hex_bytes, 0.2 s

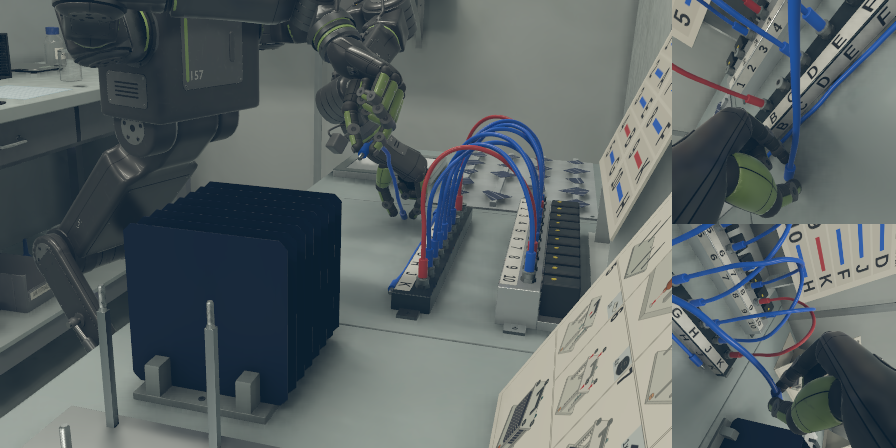R 43 194 947, -16 83 -53, 96 1 -28, 0, tips 15 36 124, 16 57 126, 7 45 63, -10 43 56, -22 42 51. L 123 368 1228, 8 96 28, -96 0 27, 8, tips 14 -30 124, 15 -63 125, 7 -43 74, -10 -41 66, -21 -40 59. Base. Camera 391, 1 31 95, 100 -2 0

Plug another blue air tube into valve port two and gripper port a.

800800800800800800FFF8008008008008008008008008008008008008008008008037FC801800800800EC78027E77FF80180C800800800800800800800800800800800800800
